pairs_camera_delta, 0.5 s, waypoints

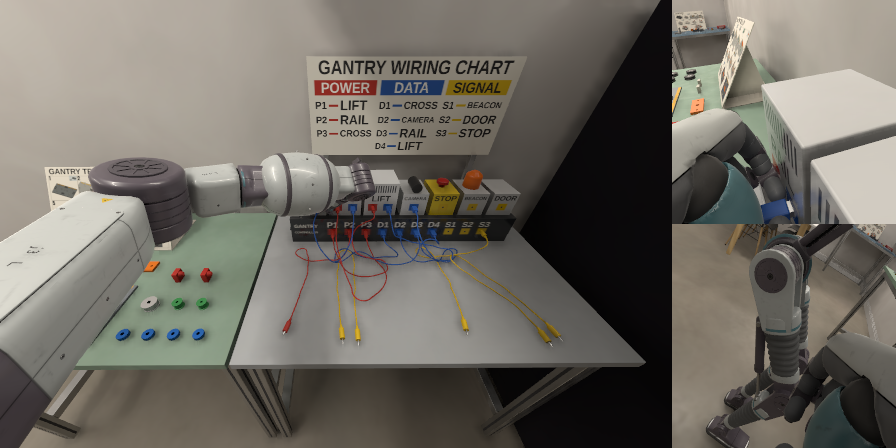R 471 610 175, 0 82 57, -100 -1 1, 12, tips 24 36 133, 26 81 136, 8 54 93. L -66 -47 834, -5 42 91, 100 10 1, 6, tips 22 -40 132, 26 -76 137, 9 -56 78. Base. Head 0 37. Camera 604, 0 -80 -60

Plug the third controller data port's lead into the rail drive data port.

R: position x=+0 y=+0 z=+0 grip=-1 thumb thumb_x=+0 thumb_y=-1 thumb_z=+0 index index_x=+0 index_y=-2 index_z=-1 middle middle_x=+0 middle_y=+0 middle_z=+0 | L: position x=-3 y=+19 z=-19 rotation rx=-0.5 ry=+2.6 rz=-3.5 grip=+4 thumb thumb_x=+0 thumb_y=+2 thumb_z=+0 index index_x=-1 index_y=-4 index_z=-1 middle middle_x=+0 middle_y=+2 middle_z=+9 | base forward=+0 left=+0 turn_left=+0.0 | head pan=-0.2 tilt=+0.0
